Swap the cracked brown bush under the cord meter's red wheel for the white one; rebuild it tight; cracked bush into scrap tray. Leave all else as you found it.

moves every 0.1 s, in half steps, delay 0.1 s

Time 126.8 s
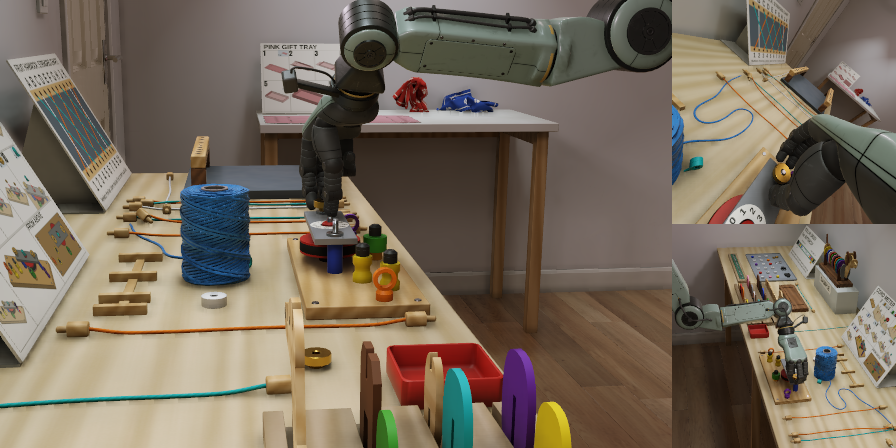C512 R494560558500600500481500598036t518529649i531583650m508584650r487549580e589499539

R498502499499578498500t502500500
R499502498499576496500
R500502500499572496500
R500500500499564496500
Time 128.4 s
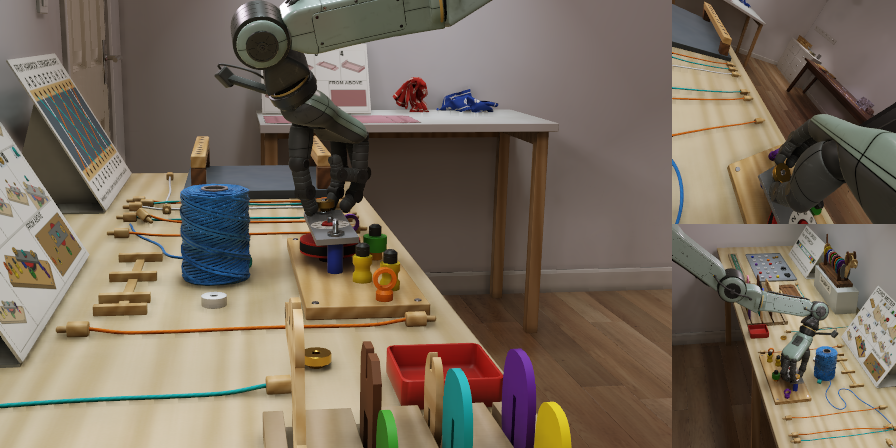C512 R494560558500600500577499564030t519533649i531576650m508587650r487549580e554474539

Rt501509498i499497499m500495499r500500499
Rt502518495i499492498m500490497r500500496
R500502500500492500500t503525492i498488496m500487495
R500500500500480500500t502521494i499490497m500488496r500500496
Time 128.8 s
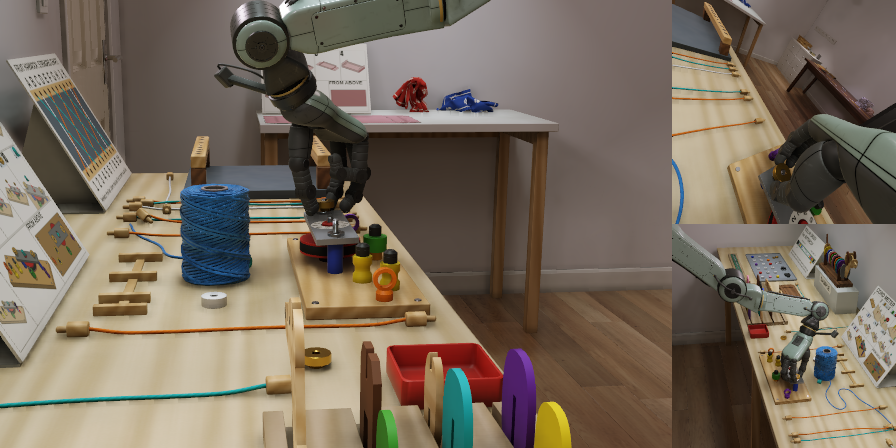C512 R494560558501600500576499565028t519535648i531576650m508587650r487549577e554474539

R498500501500466500500t502521493m500487495r500500497
R496500501498452501500t501523493i498489497r500500497
R497500503499440502500t501522493r500500497
R495502504501430502500i498488496r500501497
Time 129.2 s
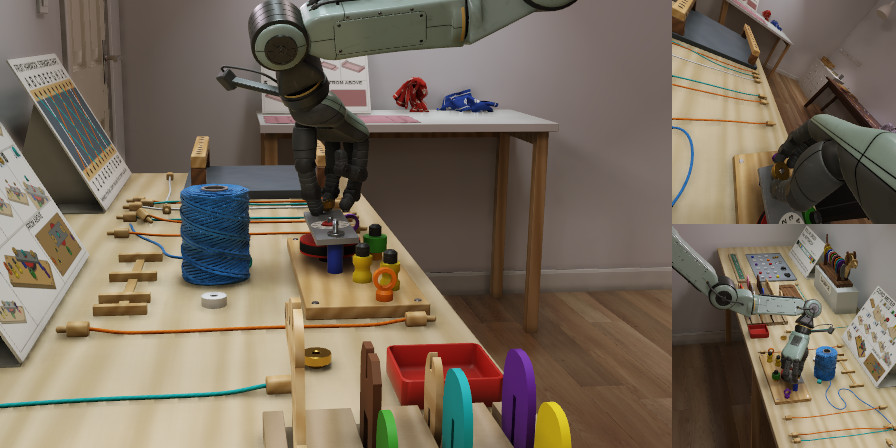C512 R494560557502600500559499581026t521536648i531576650m506586650r487549574e562482538

R493502504501424504500
R488502503501420504500t499520493m503488496r500501497
R485502504501416504500t500521493i498488496r500501497
R478500504500414506500i497486496m504490497
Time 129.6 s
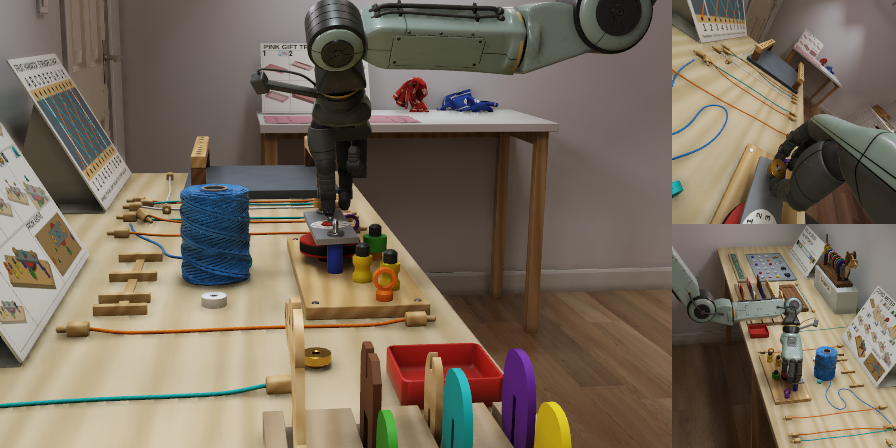C512 R496560558503600500509500600023t522538647i532578650m504582649r487550570e580495538

R474500503500416506500
R468500498500416508500t499517495i497484496r500501499
R478500494502424506500t507516495i498484495m501498499
R487498489499430504500t510515496
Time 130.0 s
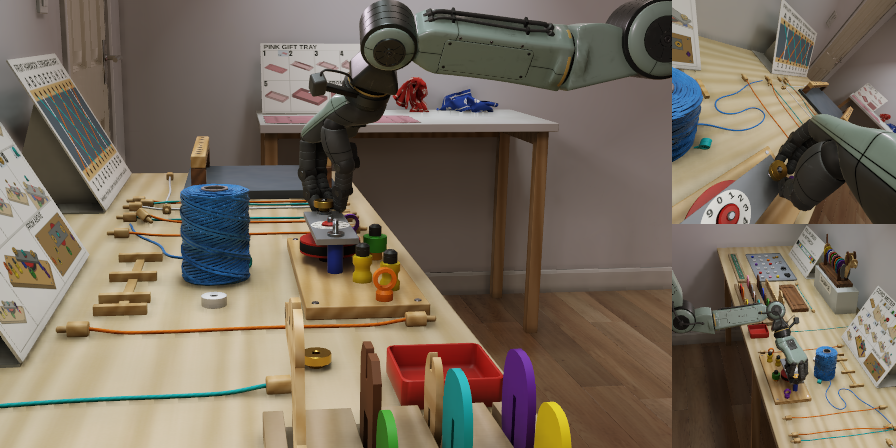C512 R495560560502600501445500583011t510544645i530576650m508572646r487551568e598503542

R488498487497434505500
R485498483497436505500
R486498479497440503500
R487498475497442503500
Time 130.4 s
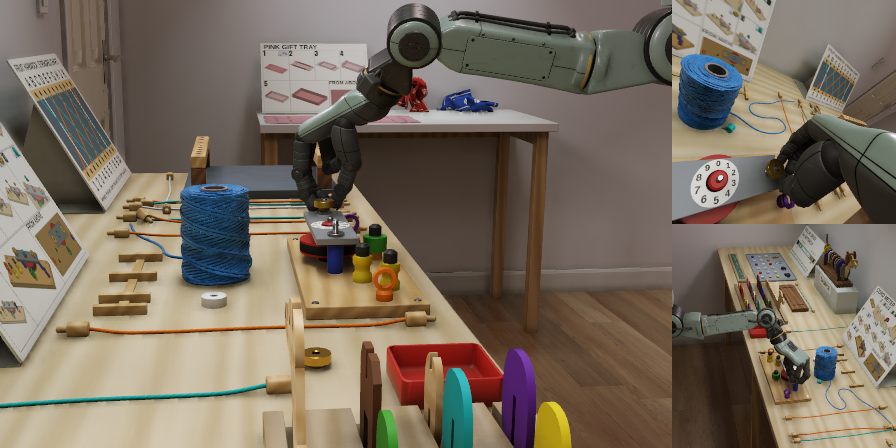C512 R495560562501600503413500550006t514550644i528578650m508572646r487551567e608505545

R488498472494440502500t507509497
R491496467494440502500t507509497i502484496m500497500
R494498462492440502500
R495498460492440500500t504506498
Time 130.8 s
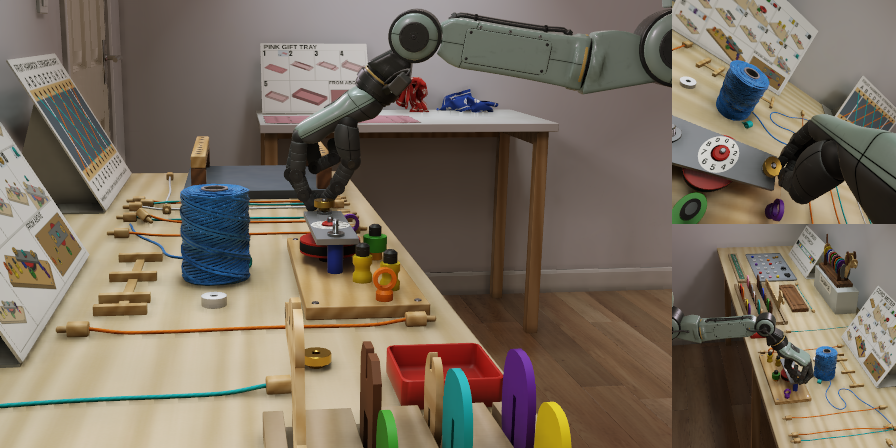C512 R494560563500600504401500512000t518556642i526575650m508570646r487551567e609506547

R498498457492438500500t501481507i504499500m501505504r500499503
R504498453491434498500t500477507i505500500m501503503r500498509
R509498452491432498500t499482506i506502500m500503503
R511500449491430496500t500495501i507502500m500500501r500499507
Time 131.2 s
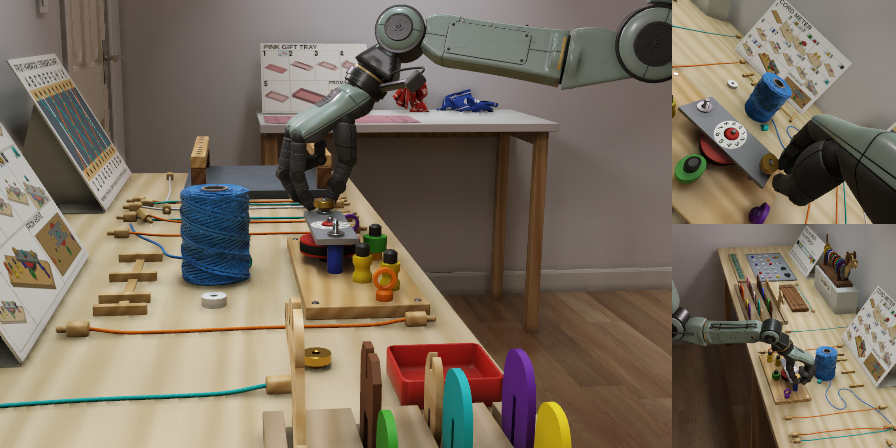C512 R492560563499600503405500470014t520540648i526573650m508573649r487550573e604504551

R509502479497430497500i504497499r500499505
R502502499496428499500t505506499i502498500
R500502508496426499500t505509499i500499500m500498499
R500502506498422499500t503510498i498499500m500497499
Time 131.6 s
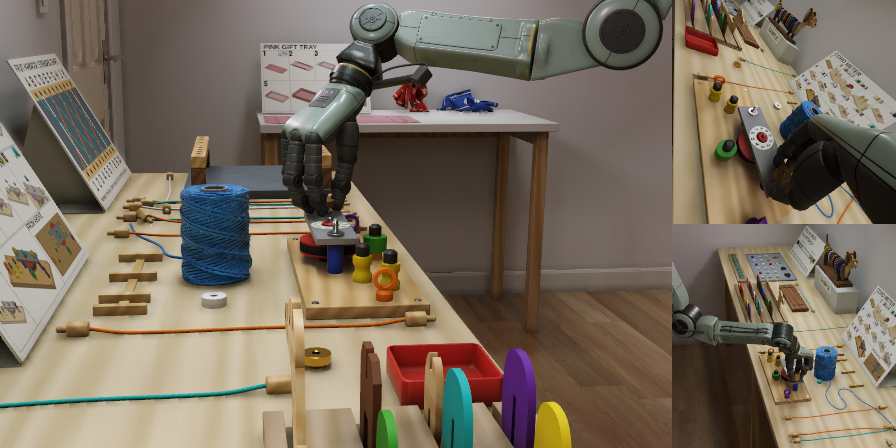C512 R493560558499600501434500425022t521534650i533574650m508575651r487548579e593500556

R500502500498418499500t499509498i499499500
R499502498498420499500t497508498i498498500
R500500500499426498500t496509498i499497500m500495499
R500500500499430498500m500495498
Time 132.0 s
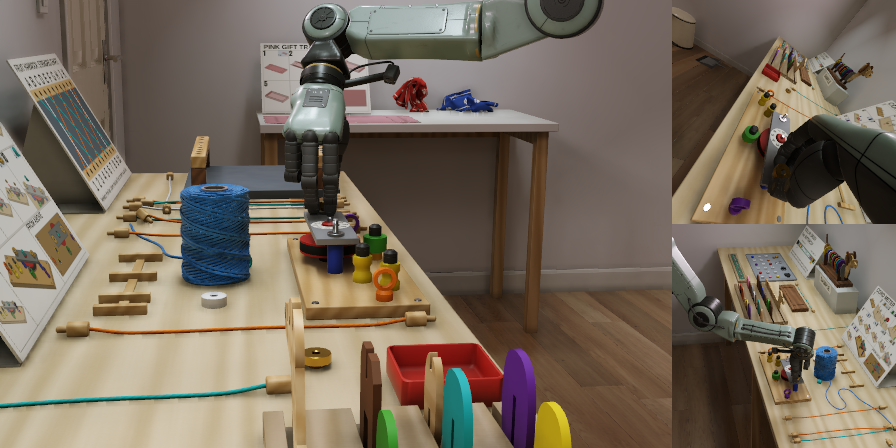C512 R493560558499600500488500401021t523536650i531575651m508576651r487548580e575490562

R499502498499434498500t495510498i499496499
R499502496501442498500t495510497m500493497
R499500498501454498500t495511496i499496498
R498500499499464498500t496512496m500493497
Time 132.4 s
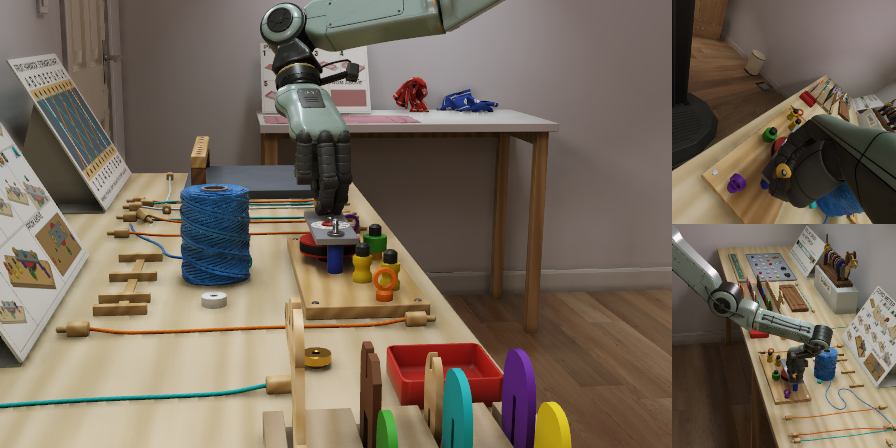C512 R493560558499600500530500405020t521536650i531574651m508576651r487548580e558477564

R498500499500480500500t496513496m500492497
Ri499496499
Rt496514496m499491497
hold
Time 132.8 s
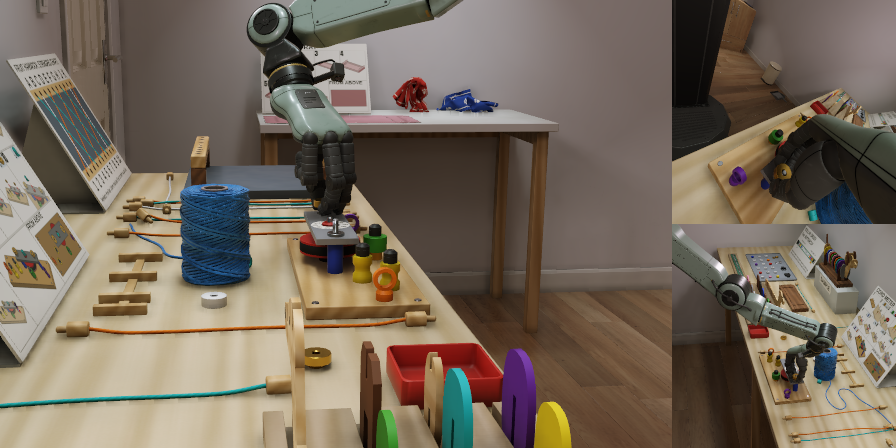C512 R493560558500600500545500411020t520536649i531574650m509576650r487548580e552470564

Rt495512496i500498499m499493497
Rt495508497i500503499m500497497
Rt495504497i500508499m500502497
Rt496502497i499509499m500503497
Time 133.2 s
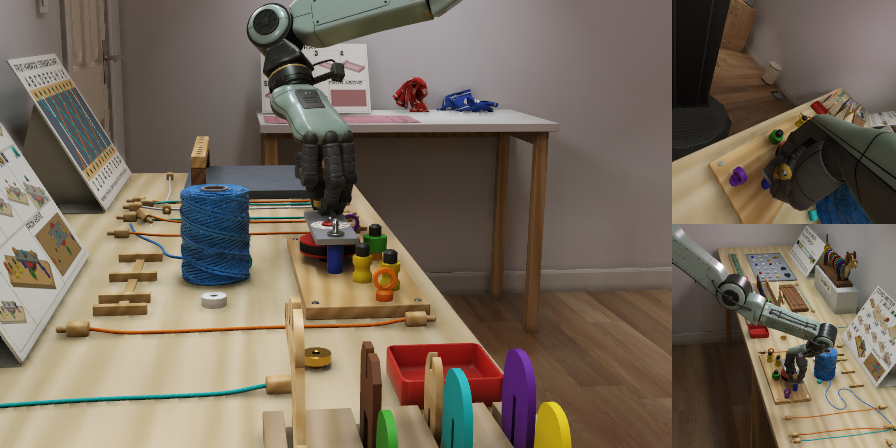C512 R494560558500600500545500411021t519536649i531576649m508577650r487548580e552470564

Rt497500497i500507500m500503498
Rt499499499i500503501m500503500
Rt500499500m500504502
R499500498500510500500t501498501
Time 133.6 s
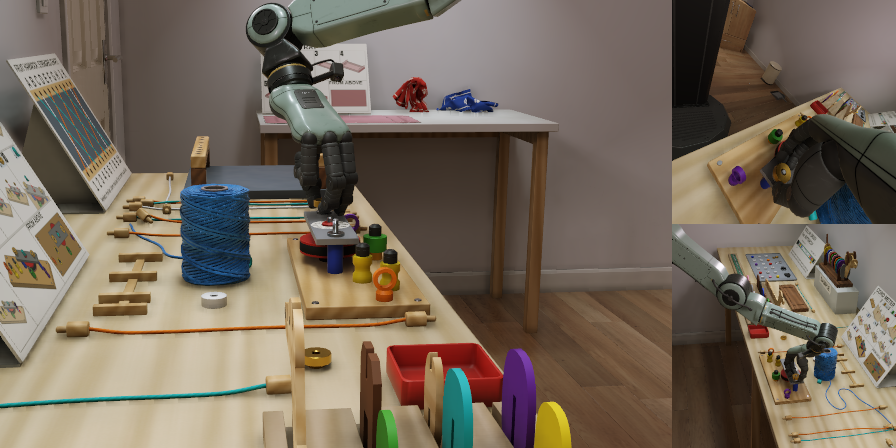C512 R493560558500600500545500411030t516534646i530584650m508581648r487548580e552470564

R500500500500524500500t501498501m500502502
R502502501500540500500t502498501
R502502499498552501500t502497501
R502500499498560501500
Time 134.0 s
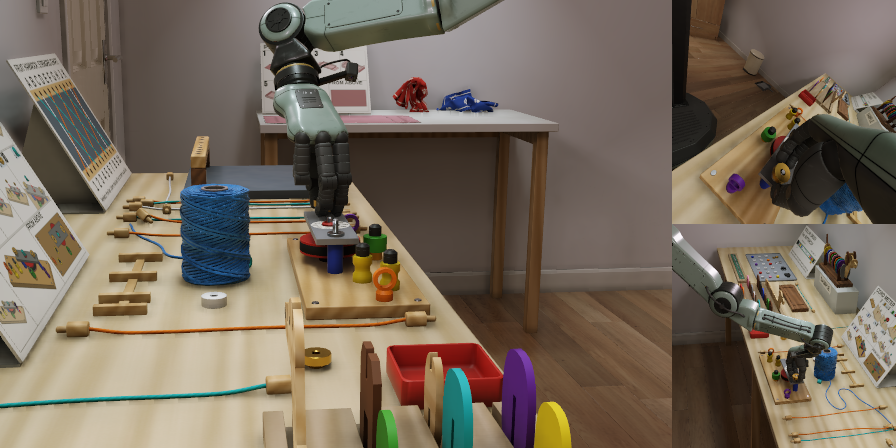C512 R493560558500600500524500403034t518531648i530584650m508584650r487548580e558477564

R501500502500566500500t501498501
R501502502500570500500
R500502500501574502500
R500502500501580502500
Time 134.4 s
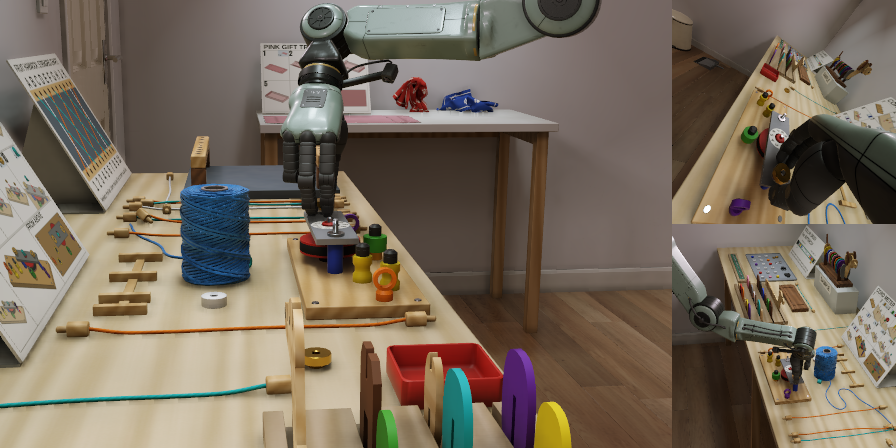C512 R493560558500600500472500404036t519529649i530584650m508584650r487548580e575490562

R502500499501580502500
R502500499501576502500
R500502500501572502500
R498502501501568502500
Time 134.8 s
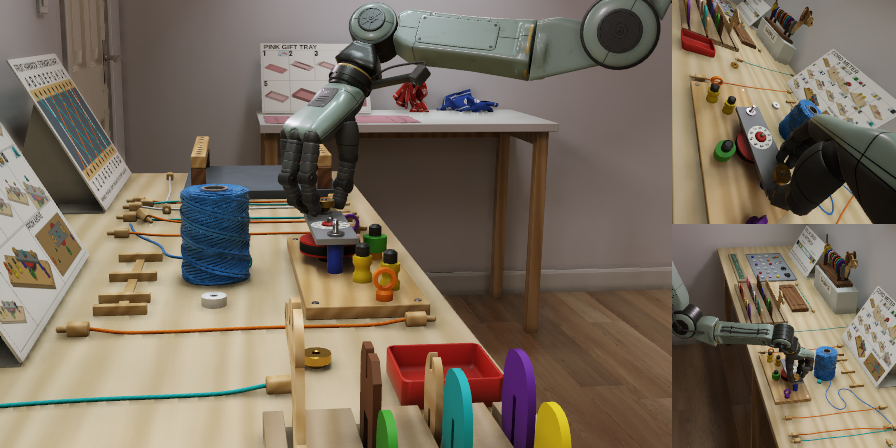C512 R493560558500600500423500436036t519529649i530584650m508584650r487548580e593500556

R500502500501562502500
R500502500501560502500
R500500500502558501500
R500500500502554499500
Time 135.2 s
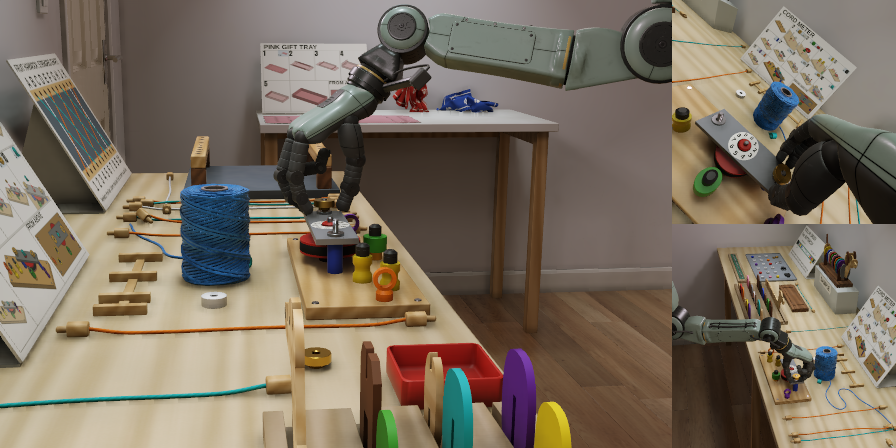C512 R493560558500600500402500480036t519529649i530584650m508584650r487548580e604504550

R500500500502552499500
R500502500502554501500
R500500500501554502500
R500500500500552500500
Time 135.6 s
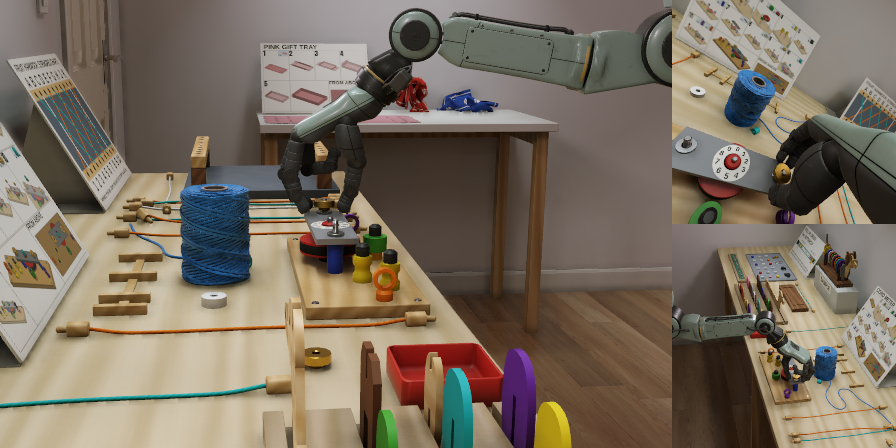C512 R493560558500600500402500521036t519529649i530584650m508584650r487548580e609506547

R500500500502552499500
R498500501502554499500
R498502499502556499500
R498500499502558499500
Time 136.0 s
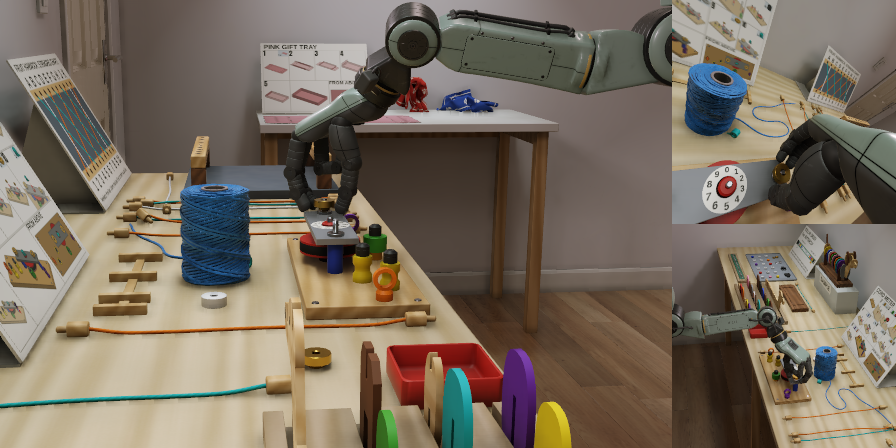C512 R493560558500600500419500559036t519529649i530584650m508584650r487548580e607505545

R500500500499562498500
R499502498499568498500t501500500
R499502498501572498500
R500500500501576498500
